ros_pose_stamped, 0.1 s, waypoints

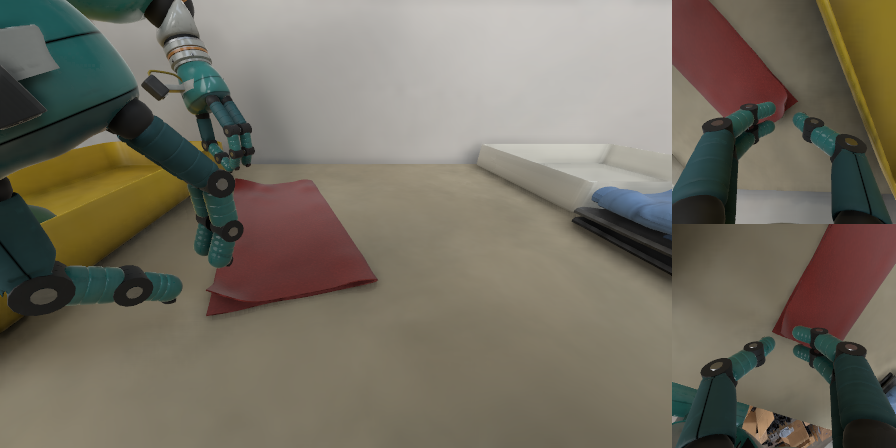R 318 104 52, 27 -23 -94, 72 -59 35, 19, tips 0 -18 145, 12 17 146, -12 17 146. L 603 179 52, -18 -30 -94, 50 80 -35, 19, tips 0 18 146, 12 -17 147, -12 -18 146. Base. Head 0 29. Camera 186 0 154, 88 0 -48, 0 -100 0
right_pose: {position: {x: 0.3179, y: 0.1043, z: 0.0522}, orientation: {x: 0.890, y: 0.420, z: 0.075, w: 0.163}}
right_gripper: {position: 0.0187}
right_thumb: {thumb_x: 0.0000, thumb_y: -0.0184, thumb_z: 0.1453}
right_index: {index_x: 0.0115, index_y: 0.0174, index_z: 0.1464}
right_middle: {middle_x: -0.0115, middle_y: 0.0175, middle_z: 0.1463}
left_pose: {position: {x: 0.6031, y: 0.1795, z: 0.0515}, orientation: {x: -0.271, y: -0.946, z: 0.170, w: 0.047}}
left_gripper: {position: 0.0187}
left_thumb: {thumb_x: 0.0000, thumb_y: 0.0185, thumb_z: 0.1456}
left_index: {index_x: 0.0115, index_y: -0.0171, index_z: 0.1466}
left_middle: {middle_x: -0.0115, middle_y: -0.0176, middle_z: 0.1465}
base: {forward: 0.0000, left: 0.0000, turn_left: 0.000}
head: {pan: 0.002, tilt: 0.500}

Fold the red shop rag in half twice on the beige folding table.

right_pose: {position: {x: 0.3198, y: 0.1034, z: 0.0597}, orientation: {x: 0.890, y: 0.431, z: 0.063, w: 0.136}}
right_gripper: {position: 0.0189}
right_thumb: {thumb_x: 0.0000, thumb_y: -0.0183, thumb_z: 0.1453}
right_index: {index_x: 0.0115, index_y: 0.0175, index_z: 0.1465}
right_middle: {middle_x: -0.0115, middle_y: 0.0178, middle_z: 0.1464}
left_pose: {position: {x: 0.6019, y: 0.1784, z: 0.0629}, orientation: {x: -0.282, y: -0.948, z: 0.142, w: 0.040}}
left_gripper: {position: 0.0185}
left_thumb: {thumb_x: 0.0000, thumb_y: 0.0184, thumb_z: 0.1456}
left_index: {index_x: 0.0115, index_y: -0.0170, index_z: 0.1467}
left_middle: {middle_x: -0.0115, middle_y: -0.0172, middle_z: 0.1463}
base: {forward: -0.0001, left: 0.0001, turn_left: 0.000}
head: {pan: 0.002, tilt: 0.517}
